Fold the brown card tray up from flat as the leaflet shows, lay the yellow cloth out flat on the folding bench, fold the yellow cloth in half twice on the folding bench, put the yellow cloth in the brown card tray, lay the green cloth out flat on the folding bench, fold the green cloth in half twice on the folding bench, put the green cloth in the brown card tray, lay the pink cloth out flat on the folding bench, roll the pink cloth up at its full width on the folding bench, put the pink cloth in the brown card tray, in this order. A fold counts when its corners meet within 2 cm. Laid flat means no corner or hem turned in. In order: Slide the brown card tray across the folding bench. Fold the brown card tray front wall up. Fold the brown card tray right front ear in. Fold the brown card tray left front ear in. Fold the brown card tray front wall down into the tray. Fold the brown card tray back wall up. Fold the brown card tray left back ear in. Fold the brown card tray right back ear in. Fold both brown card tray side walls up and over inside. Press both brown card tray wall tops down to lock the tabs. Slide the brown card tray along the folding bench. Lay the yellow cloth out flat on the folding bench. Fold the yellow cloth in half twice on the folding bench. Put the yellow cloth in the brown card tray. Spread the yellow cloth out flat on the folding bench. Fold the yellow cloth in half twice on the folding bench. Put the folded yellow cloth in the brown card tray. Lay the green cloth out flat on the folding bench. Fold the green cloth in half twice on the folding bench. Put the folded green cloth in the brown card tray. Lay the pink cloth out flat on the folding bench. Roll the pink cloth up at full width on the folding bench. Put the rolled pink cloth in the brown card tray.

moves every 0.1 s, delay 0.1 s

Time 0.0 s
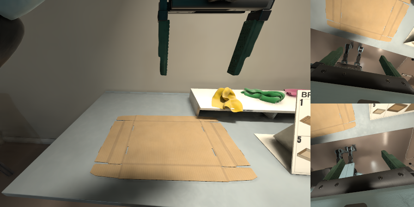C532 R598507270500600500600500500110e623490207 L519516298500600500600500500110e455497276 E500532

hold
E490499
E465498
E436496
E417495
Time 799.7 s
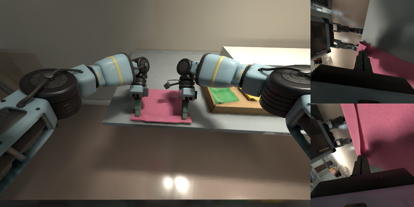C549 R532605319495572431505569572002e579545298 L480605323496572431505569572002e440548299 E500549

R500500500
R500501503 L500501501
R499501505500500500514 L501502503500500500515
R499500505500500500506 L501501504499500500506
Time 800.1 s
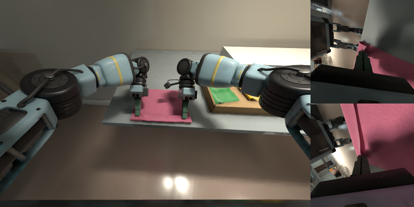C549 R532605320495572431505569572003e579545298 L480605324496572431505569572002e440548299 E500549

R500499504500500500503 L501499503499500500507
R501498503 L501499503
R501498503500500500510 L500499503501500500510
R500498504502500500500 L500498503502500500500
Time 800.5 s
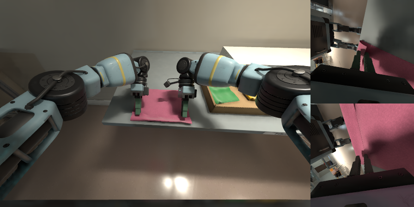C549 R533605322495572431505569572017e577545298 L481605325496572430505570571017e444549299 E500549

R500498505504500499505 L500497504504500500505
R500497505504500499500 L500498505505500500500
R500498505504500500506 L500498505505500500506
R500498505505500500500 L500498505504500500500
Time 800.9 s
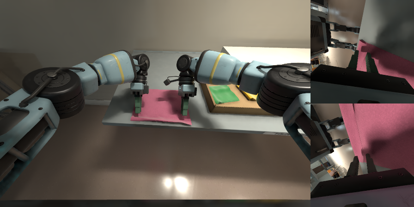C549 R532604324496575434505566575028e577544298 L481604327496576435505565576028e443547299 E500549

R500498504506500500504 L500498504505500500504
R500498501510500499500 L500497501510500499500
R500496497515500499504e522479495 L500496497515500499504
R500495496517500499500e525476492 L499495495517500499500
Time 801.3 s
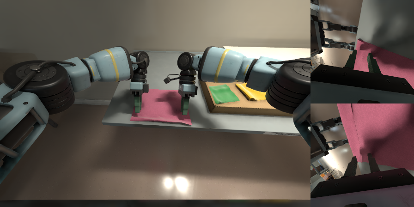C549 R532603325497583445505555583037e581541297 L480603328496583445505555583037e437543299 E500549

R500495496517500499504e522479492 L500495495517500499504e469476495
R500495497517500499500 L500494496517500498500e473475494
R500494498517500499503 L500494496517500498503
R500496496517500499500 L499497495517500499500
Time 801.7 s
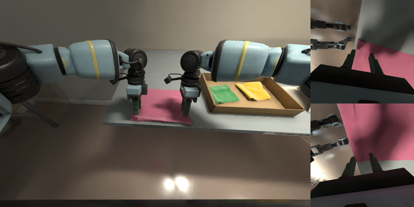C549 R532601323498595469506531595044e591531294 L480601326498595469506531595044e423533297 E500549

R500500494517500499503 L499500493517500499503
R500501494517500499500 L500500493517500499500
R499501494517500499504 L500500493517500499504
R499501493517500499500 L500501493517500499500
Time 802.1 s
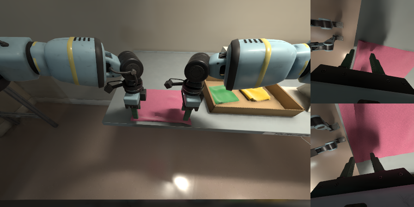C549 R532601321500600495506505600051e597525290 L480601323499600495506505600051e414526294 E500549

R500500493516500499500 L499501494516500499500
R500499496510500500500e503491495 L500500496510500499500
R500500499 Le499495498
hold
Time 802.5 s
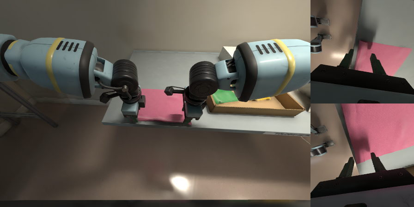C549 R532600319501599514506486599050e600519287 L480600321501599514506486599050e410520291 E500549

hold
hold
hold
R500504497506500499504 L500504499506500500504
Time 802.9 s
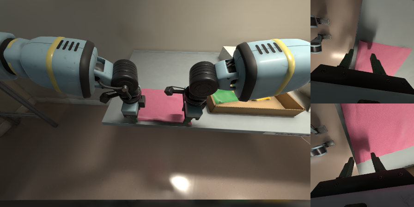C549 R532600319501599514506486599050e600519287 L480600321501599514506486599050e410520291 E500549

R500508494511500499508 L500508497512500499508
R499509492513500499500 L500509495513500499500
R499509492514500499504 L500509496513500499504
R499509493514500499500 L500509496514500499500
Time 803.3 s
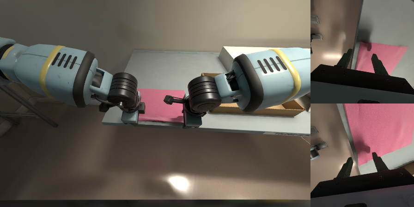C549 R532604316502595530506470595063e600519287 L480603319502595530506470595063e410519291 E500549

R499509494513500499500 L500509496514500499500
R500510496514500499500 L500510499514500499500
R500510499515500499500 L500511502515500499500e508509505
R500510501516500499500 L500511502516500499500
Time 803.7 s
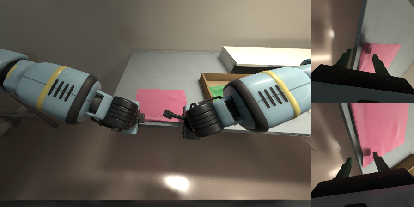C549 R532608314504587550506450586062e598522289 L480608319503587550505450587062e411522292 E500549

R500510502515500499500 L499509502515500499500
R500508501509500500500 L500507501509500500500
R500506500 L501505501503500500500
R501505500e497501501 L501505500
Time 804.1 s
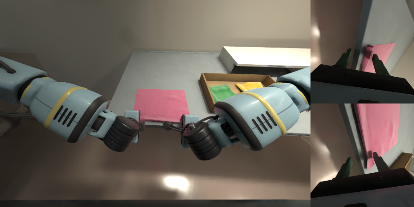C549 R532612314504577564505436577062e594528292 L480611319504577564505436577062e414527294 E500549

R501504500 L500505499
R500502497 L499503497
R500501495 L500501495
R500500494 L499501493
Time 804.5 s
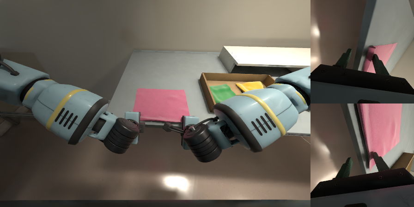C549 R532612313504577564505436577062e593528292 L480612318504577564505436577062e414528294 E500549

R499500494 L499500493e503498500
R499500493 L499500493
R499500493 L500500493
R499500494 L499500493
